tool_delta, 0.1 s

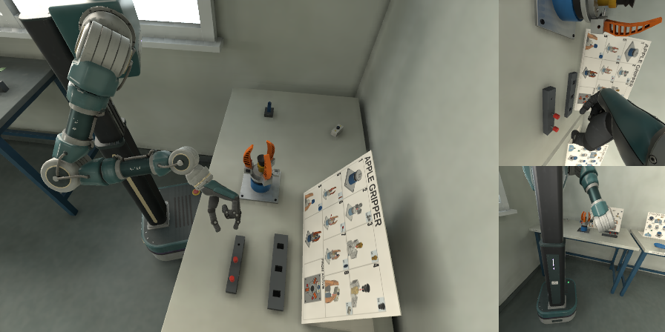R -69 721 339, 8 58 -81, 96 18 22, 22, tips 14 21 124, 15 72 125, 6 43 74, -10 40 66, -22 39 59. Base. Camera 1653, -1 79 61, 100 1 0

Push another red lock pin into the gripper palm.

R504512548497513517499t500500500i500500500m500500500r500500499l500500500 B500500500
